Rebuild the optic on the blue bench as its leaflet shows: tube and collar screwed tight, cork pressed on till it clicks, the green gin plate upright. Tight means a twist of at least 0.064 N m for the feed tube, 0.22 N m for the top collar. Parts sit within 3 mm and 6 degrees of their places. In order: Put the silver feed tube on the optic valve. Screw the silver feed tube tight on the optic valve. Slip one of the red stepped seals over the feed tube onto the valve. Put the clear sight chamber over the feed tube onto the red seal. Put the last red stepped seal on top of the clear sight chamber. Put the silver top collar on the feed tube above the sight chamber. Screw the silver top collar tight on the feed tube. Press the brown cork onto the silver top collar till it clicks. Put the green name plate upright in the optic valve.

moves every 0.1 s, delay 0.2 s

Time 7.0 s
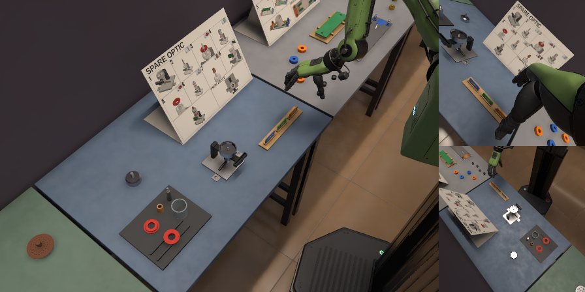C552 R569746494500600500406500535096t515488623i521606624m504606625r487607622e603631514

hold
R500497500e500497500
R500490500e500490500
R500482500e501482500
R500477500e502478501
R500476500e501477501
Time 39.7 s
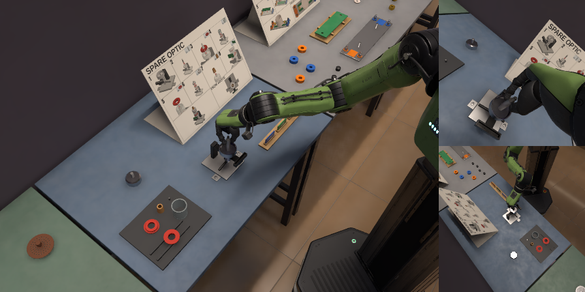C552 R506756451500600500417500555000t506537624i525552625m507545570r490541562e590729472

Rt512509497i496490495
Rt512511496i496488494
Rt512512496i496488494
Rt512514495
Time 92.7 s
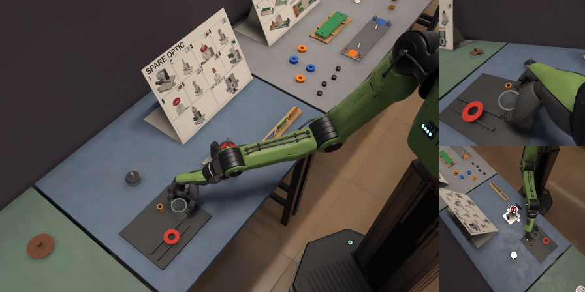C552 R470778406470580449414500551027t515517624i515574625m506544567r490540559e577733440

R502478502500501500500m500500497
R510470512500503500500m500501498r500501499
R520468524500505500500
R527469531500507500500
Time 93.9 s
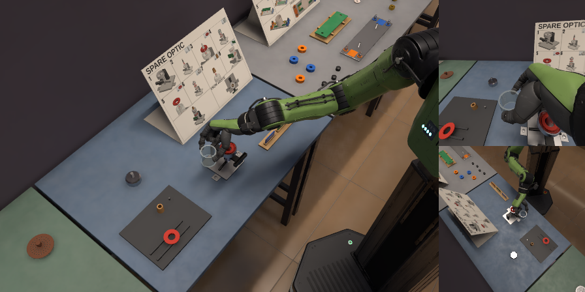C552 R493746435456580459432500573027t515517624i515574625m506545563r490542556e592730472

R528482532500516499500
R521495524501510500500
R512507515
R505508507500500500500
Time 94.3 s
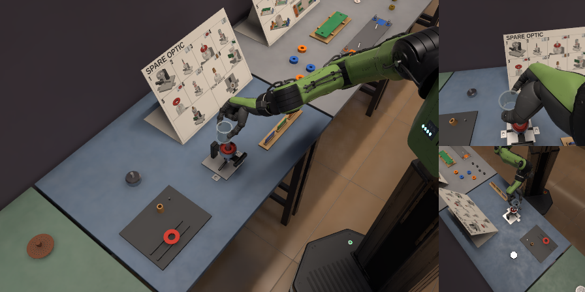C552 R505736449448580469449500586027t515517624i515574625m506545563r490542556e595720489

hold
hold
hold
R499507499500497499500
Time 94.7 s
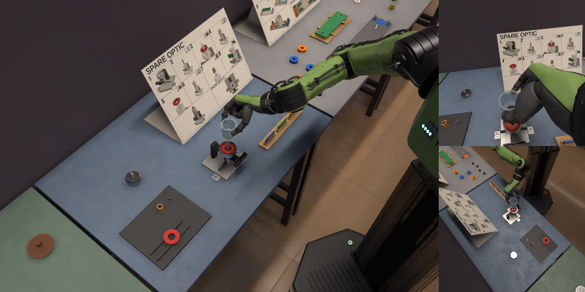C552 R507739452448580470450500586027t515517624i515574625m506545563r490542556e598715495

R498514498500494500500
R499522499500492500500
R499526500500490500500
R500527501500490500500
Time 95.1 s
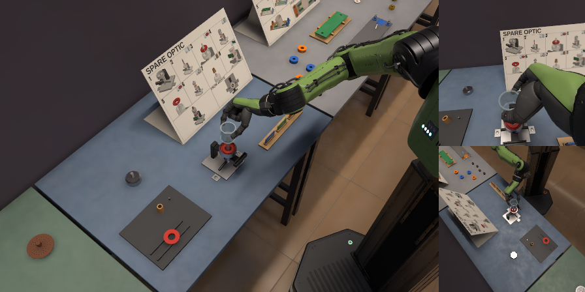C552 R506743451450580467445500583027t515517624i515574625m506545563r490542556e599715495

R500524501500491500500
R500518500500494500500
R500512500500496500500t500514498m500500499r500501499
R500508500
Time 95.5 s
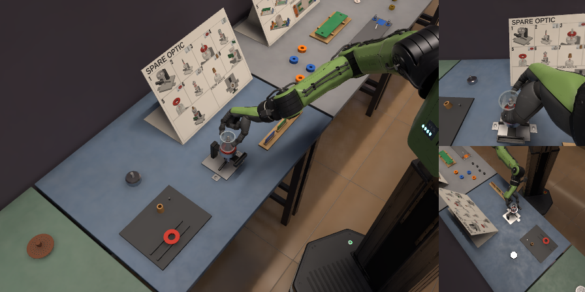C552 R506754452455580461434500575027t515517624i515574625m506545563r490542556e604715497

R501506500500498500500
hold
R500501500
hold
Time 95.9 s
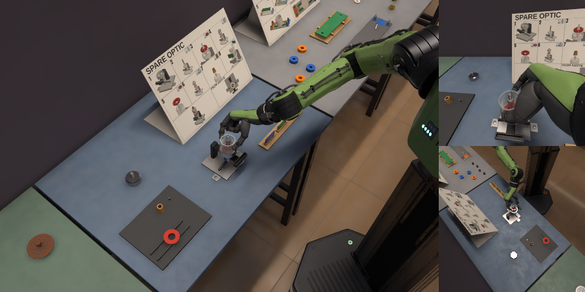C552 R507757451457580459431500573027t515517624i515574625m506545562r490543555e605715496

hold
Ri502487498
Rt500509499i502493500m500500501
Rt500497502i501506502m500500503r500499502
Rt500486502i500522501m500499506r500499505
Rt500473499i500528498m500500506r500498508
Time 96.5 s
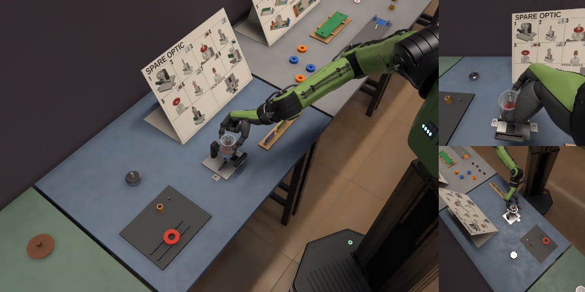C552 R507757451456580459431500573027t515517624i515575625m506545563r490543555e605715496

Rt501478498i500520497m500500506r500498508
R500500500t500485497i500510497m500500506r500499505
Rr500500503
Rt500497499r500500501
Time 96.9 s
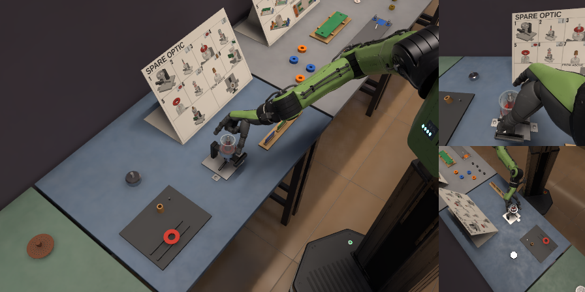C552 R506757451457580459431500573064t515494625i515602625m506544570r490541563e605715496

R500499499t500504501i500493501
R497491496500502500500t500511501i500484499
R494482490500504500500t500514500i500484496
R485480477t500512497i500486488
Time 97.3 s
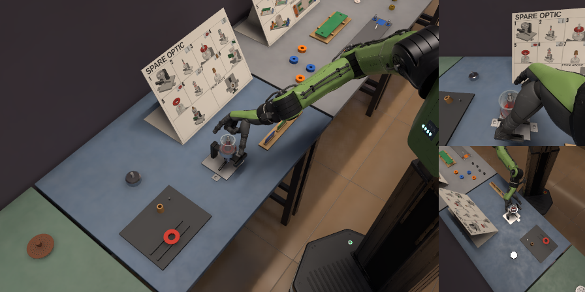C552 R506757451456580459432500573066t515491624i515600625m506544574r490540566e605716496

R475483463500498500500t500510492i500494493
R469490455499494500500t500505493i500497493
R468497454499491500500t500502495
R469507456500489501500t500503496i500499500
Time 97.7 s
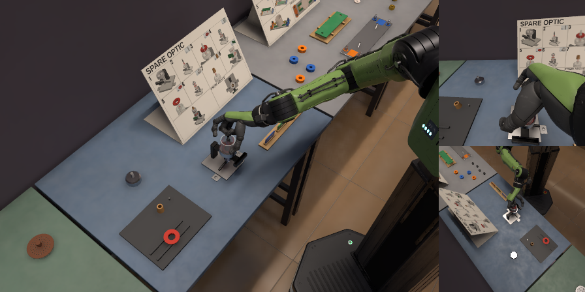C552 R500750442455580460433500574042t515507621i515582615m506544574r490540566e600725484

R470515457500488501500t500505498i500496500m500500499r500500499
R471522458499489501500t500502498i500499500m500499500r500499500
R471525459499490501500t500502501i500497499r500500499
R472527460500491500500t500505500i500496498m500500497r500500497
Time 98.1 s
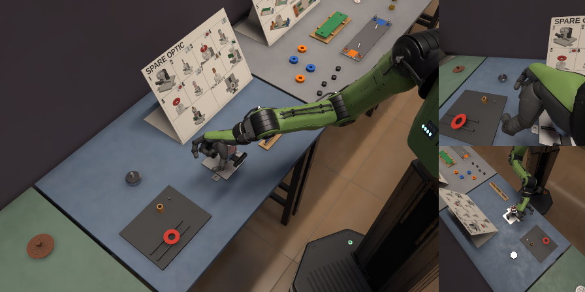C552 R487752423462580453423500564036t515511615i515581614m506544574r490540566e590734461

R473527460500491500500t500499498i500502500m500500501r500500501
R474528461499492501500t500498497m500500501
R476529464499493501500m500500502r500500502
R482526473500495500500
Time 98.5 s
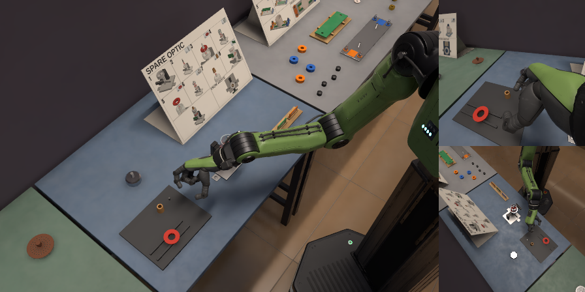C552 R476763405469579448414500552031t515515614i515577612m506543572r490540564e582735442

R489521483500497500500
R496512494
R500505499
hold
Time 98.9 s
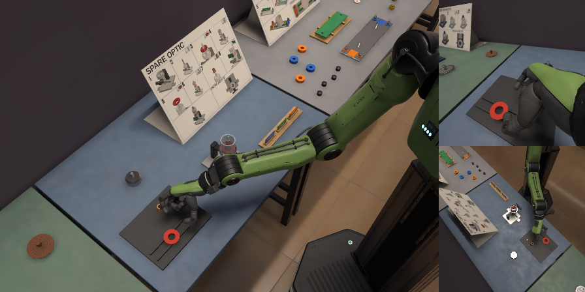C552 R468773392473579445410500544036t515512612i515581613m506543574r490540566e574732431

R500500501500500500500
R499501500
R498506497500499500500
R497512492
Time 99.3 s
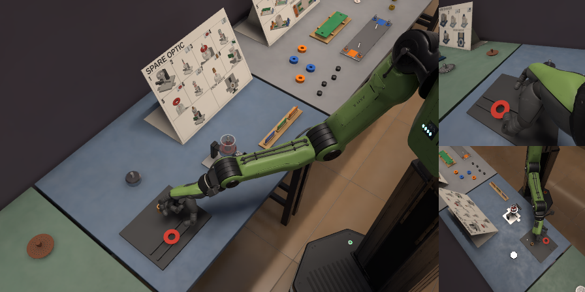C552 R468774392473579445410500544036t515512612i515581613m506543574r490540566e573731431

R495517488500498500500
R494519487500497500500
R494518487
R495516489500498500500
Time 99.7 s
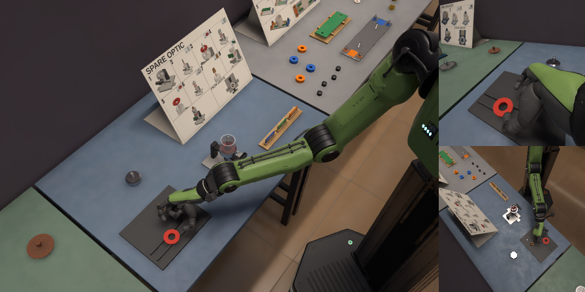C552 R467779389474579444410500543036t515512612i515581613m506543574r490540566e571730428

R497512492
R498507495500499500500
R499504498
hold
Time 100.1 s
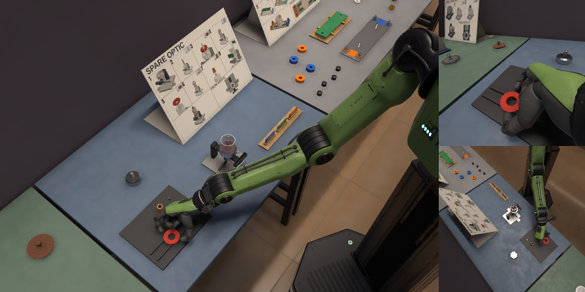C552 R465786384476579443408500540036t515512612i515581613m506543574r490540566e566726424

R500500500
hold
Rt500503496i500497495
Rt501505495i501496495
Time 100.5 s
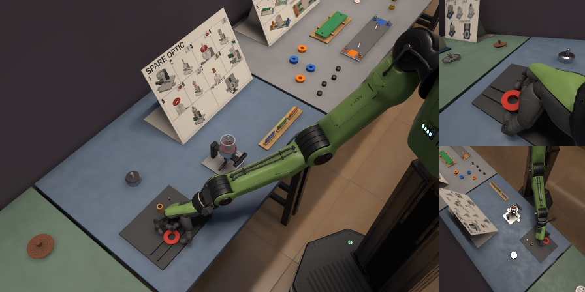C552 R464787383476579443408500540036t515512612i515581613m506543574r490540566e565725423

Rt501505495i501496496
Rt501504498i501496499
Rt501505499i501495500
Rt500503500i500499500
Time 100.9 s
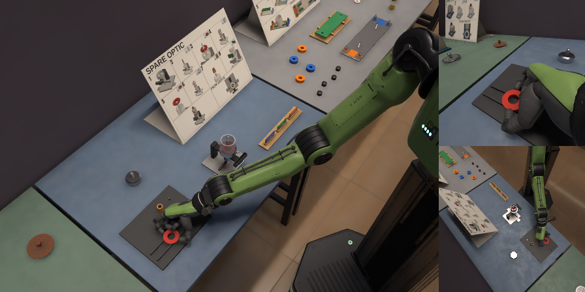C552 R464787383476579443408500540028t516517607i516577608m506543574r490540566e565725423

Rt500502499i500498499m500500499r500500499
Rt500503499i500497498m500500497r500500497
hold
Rt500504499i501496499m500500497r500500497
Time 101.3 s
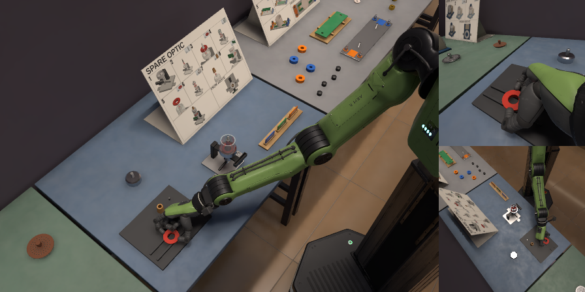C552 R464787383476579443408500540026t516518607i516575608m506543574r490540565e565725423

Rm500500497r500500497
Rm500500497r500500497
Rm500500497r500500497
R500499500
R500492500m500500497r500501498
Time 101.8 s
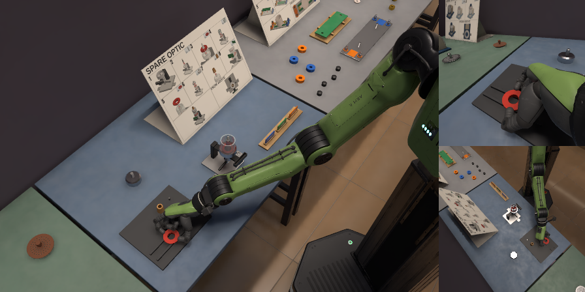C552 R464787383476579443408500540025t516519606i517575607m506544569r490540560e565725423

R500483500
R505478508500501500500
R511475518500503500500m500501499r500501499
R519476528500505500500
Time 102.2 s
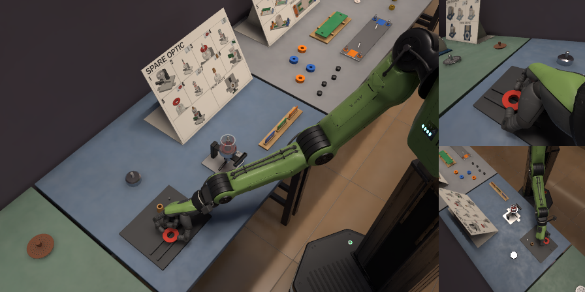C552 R464783383476579443408500540025t516519606i517575607m506544566r490541558e566726424

R522475533500506500500
R525477537500506500500
R526476538500507500500
R526478540500508500500
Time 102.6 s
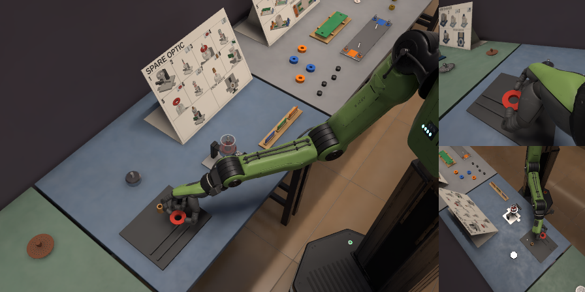C552 R471773394472579445411500545026t516519606i517575607m506544565r490542557e577733433

R526478541500508500500
R526480541500508500500
R527481541500509500500
R527482542500510500500
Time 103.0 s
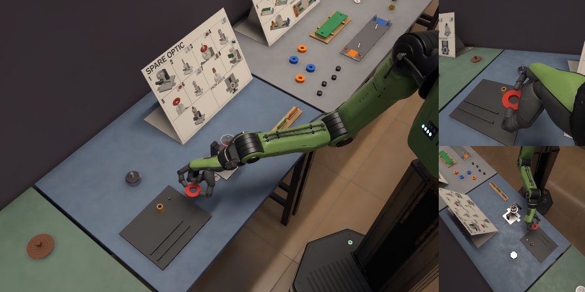C552 R481763411466579449416500555026t516519606i517575607m506544565r490542557e588736449

R527482542500510500500
R526482542500510500500
R526483542500511500500
R525483540500511500500
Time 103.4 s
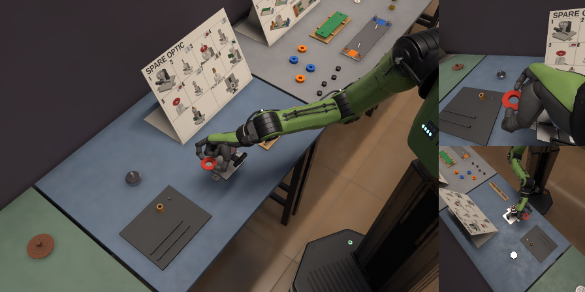C552 R494754431459579454426500567026t516519606i517575607m506544565r490542557e598730475

R523485537500511500500
R516495527
R509506515500501500500
R503508506
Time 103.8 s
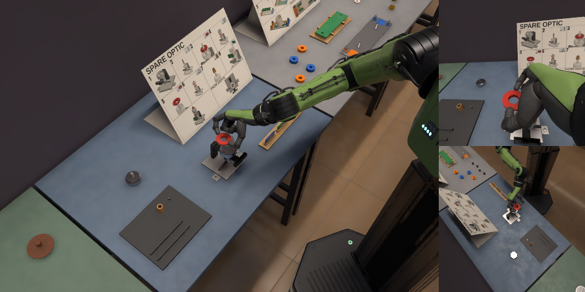C552 R503748446453578460436500577026t516519606i517575607m506544565r490542557e601719491

hold
hold
hold
R500507500501497500500
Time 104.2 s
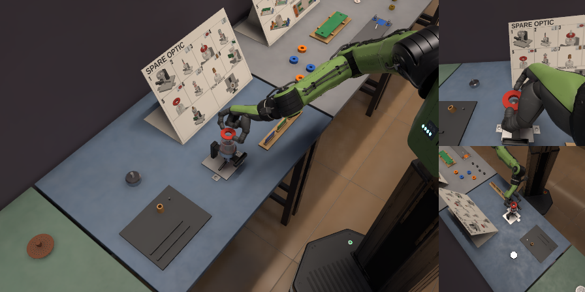C552 R505749450452578460436500577026t516519606i517575607m506544565r490542557e602714497

R501513499501495500500
R501514500500496500500
R500510500500497500500
R500508500500497500500
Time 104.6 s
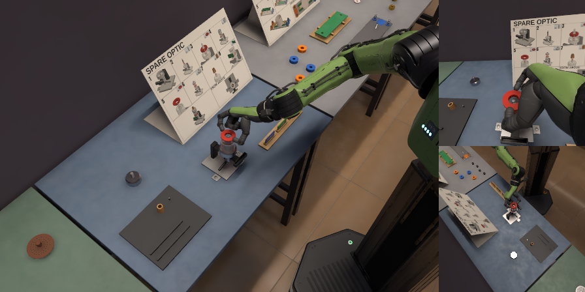C552 R506752450454579459433500575026t516519606i517575607m506544565r490542557e604715496

R500507499
R500504500500499500500
hold
Ri500496499
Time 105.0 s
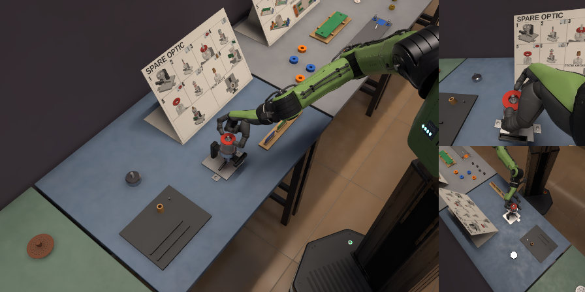C552 R505756450456579457431500572026t516519606i517575607m506544565r490542557e605716496

R500501500
hold
hold
R500502500
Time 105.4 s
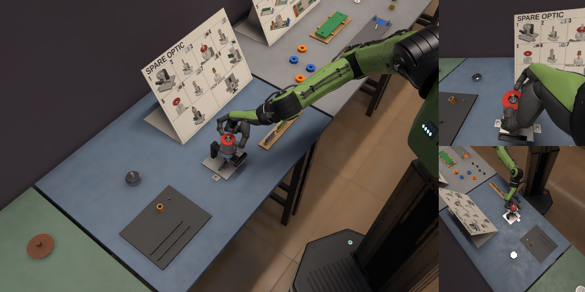C552 R506756450456579457430500572025t517519606i517575607m506544565r490542557e605715496

hold
hold
hold
Rt500501500i500498500m500500501r500500501
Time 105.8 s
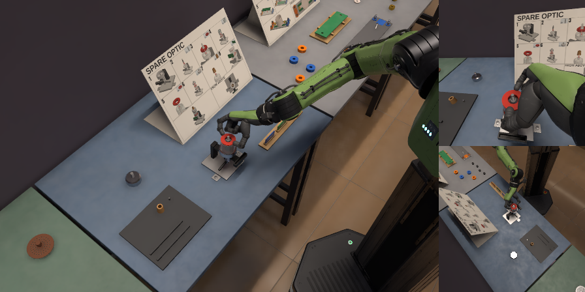C552 R506756450456579457430500572025t517519606i517575607m506544565r490542557e605715496

R499501499t500499500i500500501
Rt499498500i500502500
Rt499497501i500503501
Rt499496503i499505503
R500499499t499495505i498507507m500499502r500499502
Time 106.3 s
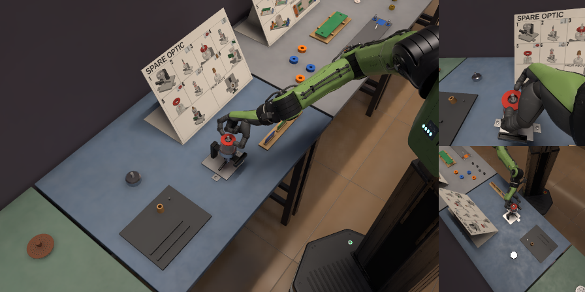C552 R506756450456579457430500572026t517519606i517575607m506544565r490542558e605716496

R498492497500503500500i498507508m500499505r500499504
R493487492500505500500t499497503i498506506m500500506r500499505
R480485480i499502502m500500505r500499505
R470487469500500500500i500499499m500500504
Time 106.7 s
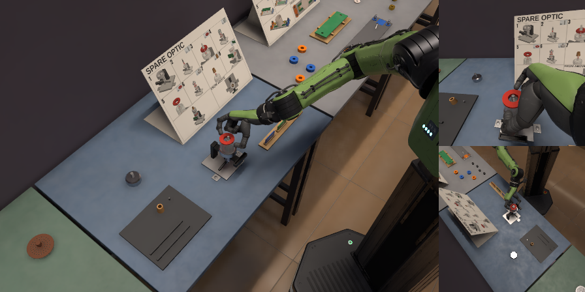C552 R506755450455579458431500573034t516513611i516582613m506543568r490541560e604716496

R464492463500496500500r500500502
R462497462500494500500r500500501
R462503464500493500500
R462506464500492500500
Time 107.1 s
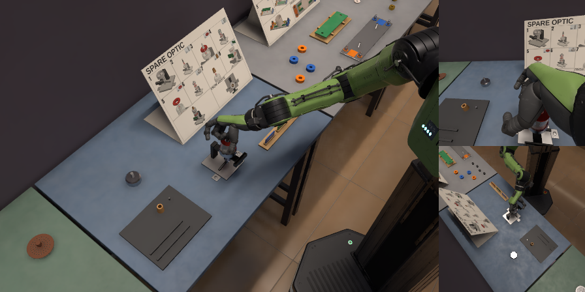C552 R494750438455579458432500573036t515512612i515583614m506543574r490540565e596728478

R463508465500492500500
R465508467500493500500
R473506474500494501500
R482504483500496501500
